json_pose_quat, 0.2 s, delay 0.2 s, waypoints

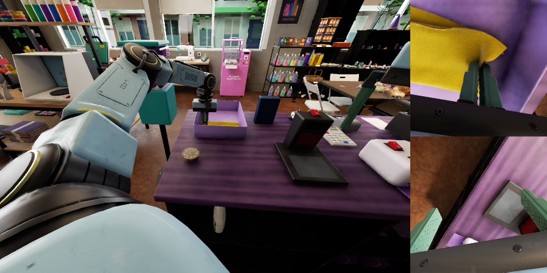R 420 11 270, 0 0 -100, 0 100 0, 110. L 489 551 26, 0 0 -100, -71 71 0, 5. Camera 78 67 398, 53 62 -59, 76 -65 0
{"right": {"position": [0.420, 0.011, 0.270], "rotation": [0.000, 0.000, -1.000, 0.000], "gripper": 0.110}, "left": {"position": [0.489, 0.551, 0.026], "rotation": [0.002, 0.382, -0.924, 0.001], "gripper": 0.005}}

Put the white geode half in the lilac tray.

{"left": {"position": [0.489, 0.551, 0.032], "rotation": [0.002, 0.382, -0.924, 0.000], "gripper": 0.017}}
